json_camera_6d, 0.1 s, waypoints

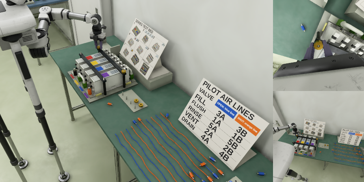R -292 -340 1870, -1 77 64, 94 22 -25, 29. Base. Camera 1082, 1 -77 -64
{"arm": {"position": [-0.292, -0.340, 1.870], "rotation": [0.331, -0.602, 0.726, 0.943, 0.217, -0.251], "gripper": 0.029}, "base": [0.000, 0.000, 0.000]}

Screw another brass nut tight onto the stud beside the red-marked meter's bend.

{"arm": {"position": [-0.292, -0.340, 1.869], "rotation": [0.764, -0.410, 0.498, 0.645, 0.491, -0.586], "gripper": 0.000}, "base": [0.000, 0.000, 0.000]}
